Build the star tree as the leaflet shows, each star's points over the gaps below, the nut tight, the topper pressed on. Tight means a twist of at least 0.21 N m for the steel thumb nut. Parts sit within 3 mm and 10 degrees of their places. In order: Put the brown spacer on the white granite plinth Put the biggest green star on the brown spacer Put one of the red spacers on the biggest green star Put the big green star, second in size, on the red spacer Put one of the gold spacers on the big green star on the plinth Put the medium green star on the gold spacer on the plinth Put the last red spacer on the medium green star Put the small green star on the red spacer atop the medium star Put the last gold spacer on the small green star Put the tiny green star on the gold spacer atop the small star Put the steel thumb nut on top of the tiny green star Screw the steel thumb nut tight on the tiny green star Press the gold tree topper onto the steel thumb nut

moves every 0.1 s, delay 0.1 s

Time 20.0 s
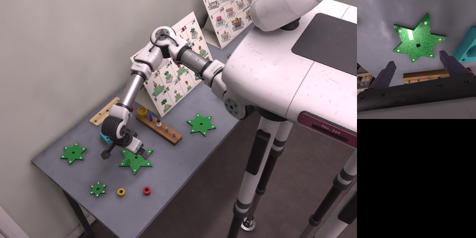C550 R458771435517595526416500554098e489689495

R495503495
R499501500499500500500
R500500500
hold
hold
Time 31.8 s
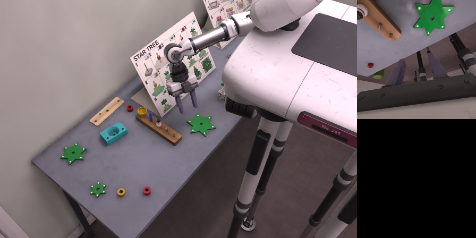C550 R511750466523588459588499547050e579681520

R472509451496508499500e453512511
R471511451496508499500e450514509
R471513452496508499500e448515506
R471515453496508499500e447517502
R472516454496508500500e448517498
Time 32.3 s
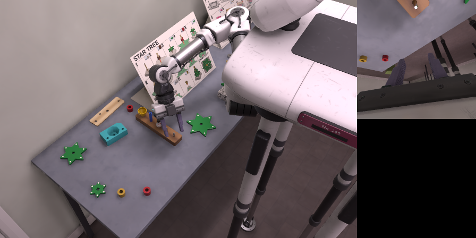C550 R496756441519585451594499535050e553687524

R472518454496508500500e450518496
R472518454496508500500e449518492
R471519454497508500500e448518489
R472520454497508500500
R473521455496508500500
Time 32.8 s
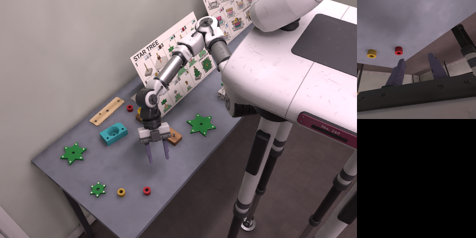C550 R484764420514582444597499523050e531694521

R476517462497507501500
R481512471498505501500
R489507484498503501500
R495503495
hold
